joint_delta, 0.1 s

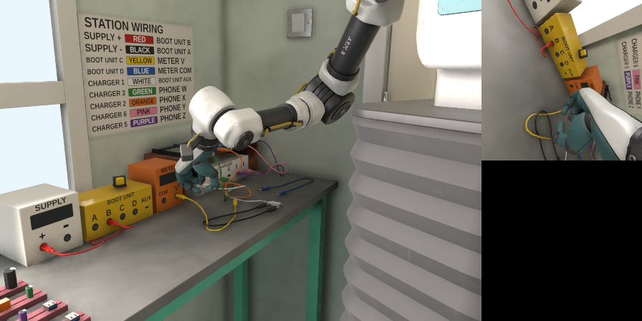R joints -24 42 117 5 -100 63, 222 -479 82, -46 -9 -88, 52 -83 -19, 5, tips 18 33 106, 18 62 108, 6 43 74, -10 40 66, -21 39 60. Torso joints 434. Base. Camera 578 319 361, -48 -85 -23, -87 49 0

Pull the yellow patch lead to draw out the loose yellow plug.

R513522493567494353501t500500500i500500500m500500500r500500500l500500500 B500500500
